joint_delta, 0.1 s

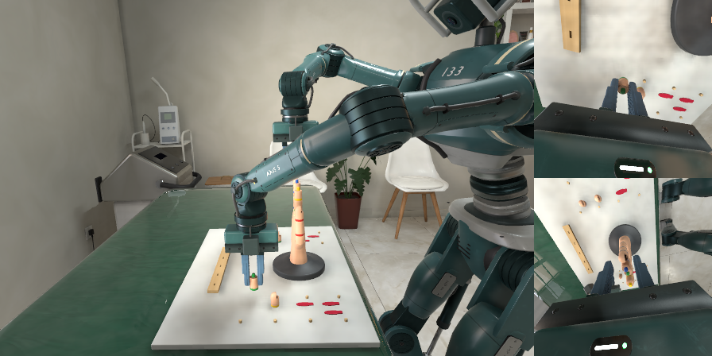R joints 113 17 -112 95 -68 74 -20, 446 -33 269, 0 1 -100, -100 -1 0, 35. L joints 86 20 -118 67 99 -62 -43, 549 145 65, 1 0 -100, -100 -3 -1, 18. Torso joints 429. Base. Camera 478 810 452, 5 -97 -24, -100 -4 -4

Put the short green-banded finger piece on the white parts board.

R498500499501498498496492 L499500500499500500500492 B500500500
